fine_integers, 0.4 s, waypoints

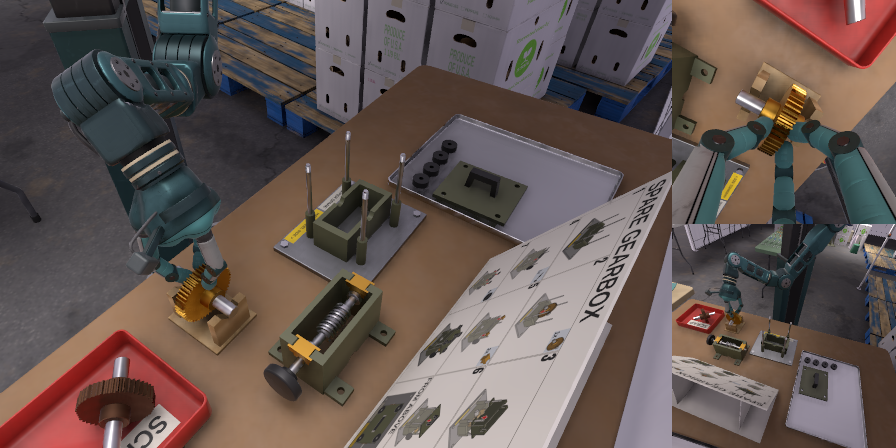R 19 -483 105, 0 0 -100, -69 72 0, 14, tips 0 -21 156, 11 6 153, -11 6 152. Base. Camera 120 -893 571, 14 69 -70, 98 -19 1
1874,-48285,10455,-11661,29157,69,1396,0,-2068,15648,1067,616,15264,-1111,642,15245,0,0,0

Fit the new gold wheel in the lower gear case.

1995,-48303,19373,-11697,29177,-40,0,0,-63,14810,201,136,14803,-357,168,14847,-5,1,-3
